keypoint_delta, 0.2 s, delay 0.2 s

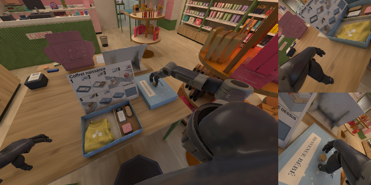R 122 531 569, 0 100 0, -41 0 91, 48, tips 15 15 124, 24 78 125, 6 78 125, -10 40 66, -21 39 59. L -457 502 71, -1 100 0, -9 0 -100, 91, tips 15 6 124, 24 -100 125, 6 -99 125, -10 -40 66, -22 -39 59. Base. Head -26 49. Camera 617, 0 75 66, 100 0 0

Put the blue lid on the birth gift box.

R500500500495499510504499490t500505500i500494500m500494500r500500500l500500500 L500500500500499495500499504t500500500m500500500r500500500l501500499 B500500500
